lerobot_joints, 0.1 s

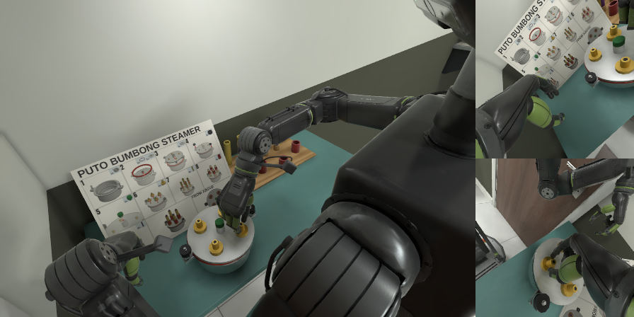R joints 75 14 -88 105 86 -57 -18, 317 115 942, 0 0 -100, -27 96 0, 10, tips 12 30 124, 19 65 126, 6 45 69, -10 41 62, -22 41 56. L joints 9 25 33 127 50 -112 -21, 369 369 972, 0 0 -100, -93 36 0, 41, tips 15 -19 124, 23 -75 125, 6 -75 125, -10 -40 66, -22 -39 60. Torso joints 454. Base. Camera 11 356 1470, 61 -49 -62, -66 -75 -6
{"right_j1.pos": 75.0, "right_j2.pos": 13.9, "right_j3.pos": -88.0, "right_j4.pos": 105.2, "right_j5.pos": 86.2, "right_j6.pos": -56.6, "right_j7.pos": -18.1, "right_grip.pos": 11, "right_thumb_x.pos": 11.7, "right_thumb_y.pos": 29.8, "right_thumb_z.pos": 124.4, "right_index_x.pos": 19.1, "right_index_y.pos": 65.1, "right_index_z.pos": 125.7, "right_middle_x.pos": 6.3, "right_middle_y.pos": 45.0, "right_middle_z.pos": 69.4, "right_ring_x.pos": -9.7, "right_ring_y.pos": 41.3, "right_ring_z.pos": 62.4, "right_little_x.pos": -21.5, "right_little_y.pos": 40.6, "right_little_z.pos": 56.3, "left_j1.pos": 9.4, "left_j2.pos": 25.2, "left_j3.pos": 33.0, "left_j4.pos": 126.7, "left_j5.pos": 49.8, "left_j6.pos": -112.3, "left_j7.pos": -20.9, "left_grip.pos": 42, "left_thumb_x.pos": 15.1, "left_thumb_y.pos": -19.3, "left_thumb_z.pos": 124.0, "left_index_x.pos": 23.4, "left_index_y.pos": -74.7, "left_index_z.pos": 125.3, "left_middle_x.pos": 6.5, "left_middle_y.pos": -75.0, "left_middle_z.pos": 125.0, "left_ring_x.pos": -9.7, "left_ring_y.pos": -40.0, "left_ring_z.pos": 66.5, "left_little_x.pos": -21.5, "left_little_y.pos": -39.4, "left_little_z.pos": 60.0, "t1.pos": 454.2, "forward.pos": 0.0, "left.pos": 0.0, "turn_left.pos": 0.0}

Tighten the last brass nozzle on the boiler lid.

{"right_j1.pos": 75.0, "right_j2.pos": 13.8, "right_j3.pos": -88.0, "right_j4.pos": 105.2, "right_j5.pos": 86.2, "right_j6.pos": -56.6, "right_j7.pos": -18.1, "right_grip.pos": 2, "right_thumb_x.pos": 0.7, "right_thumb_y.pos": 36.8, "right_thumb_z.pos": 124.4, "right_index_x.pos": 30.1, "right_index_y.pos": 59.1, "right_index_z.pos": 125.7, "right_middle_x.pos": 6.2, "right_middle_y.pos": 44.9, "right_middle_z.pos": 68.4, "right_ring_x.pos": -9.7, "right_ring_y.pos": 41.3, "right_ring_z.pos": 62.5, "right_little_x.pos": -21.4, "right_little_y.pos": 40.6, "right_little_z.pos": 56.3, "left_j1.pos": 9.4, "left_j2.pos": 25.2, "left_j3.pos": 33.0, "left_j4.pos": 126.6, "left_j5.pos": 49.9, "left_j6.pos": -112.3, "left_j7.pos": -20.9, "left_grip.pos": 42, "left_thumb_x.pos": 15.2, "left_thumb_y.pos": -19.1, "left_thumb_z.pos": 124.1, "left_index_x.pos": 23.4, "left_index_y.pos": -73.9, "left_index_z.pos": 124.8, "left_middle_x.pos": 6.0, "left_middle_y.pos": -75.0, "left_middle_z.pos": 125.1, "left_ring_x.pos": -9.7, "left_ring_y.pos": -40.5, "left_ring_z.pos": 66.1, "left_little_x.pos": -21.4, "left_little_y.pos": -38.9, "left_little_z.pos": 59.7, "t1.pos": 454.2, "forward.pos": 0.0, "left.pos": -0.1, "turn_left.pos": 0.0}
